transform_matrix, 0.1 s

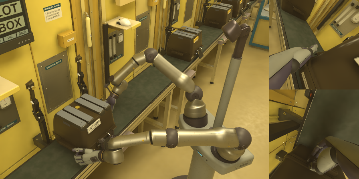R 617 -408 842, 91 39 -12, -11 -6 -99, 21, tips 16 35 137, 24 73 138, 5 73 138, -14 72 134. L 755 -152 831, -1 -94 -34, -93 -11 35, 0, tips 71 -106 88, 27 -98 126, 5 -102 133, -16 -97 127. Camera 917 872 1940, -33 -75 -57, -92 39 2
right matrix: 0.399 -0.109 0.911 0.617 -0.917 -0.057 0.395 -0.408 0.009 -0.992 -0.122 0.842; gripper: 0.021; thumb: 0.016 0.035 0.137; index: 0.024 0.073 0.138; middle: 0.005 0.073 0.138; ring: -0.014 0.072 0.134
left matrix: 0.364 -0.931 -0.014 0.755 -0.319 -0.111 -0.941 -0.152 0.875 0.347 -0.337 0.831; gripper: 0.000; thumb: 0.071 -0.106 0.088; index: 0.027 -0.098 0.126; middle: 0.005 -0.102 0.133; ring: -0.016 -0.097 0.127

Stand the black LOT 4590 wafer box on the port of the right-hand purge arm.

right matrix: 0.400 -0.108 0.910 0.617 -0.916 -0.058 0.396 -0.408 0.010 -0.992 -0.123 0.843; gripper: 0.017; thumb: 0.016 0.040 0.137; middle: 0.005 0.073 0.137
left matrix: 0.369 -0.929 -0.022 0.753 -0.314 -0.102 -0.944 -0.156 0.875 0.355 -0.329 0.831; thumb: 0.071 -0.105 0.088; index: 0.027 -0.098 0.125; middle: 0.005 -0.103 0.133; ring: -0.015 -0.089 0.127
